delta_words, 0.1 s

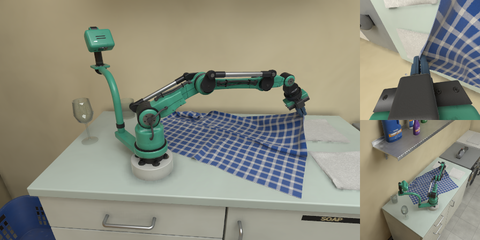R 466 351 761, 58 80 18, -81 58 3, 2. Camera 484, -1 44 90, 100 2 0

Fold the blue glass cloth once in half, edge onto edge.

R left 7 up 12 near 17 tipnear 6 ccw 7 tipleft 1 open 4
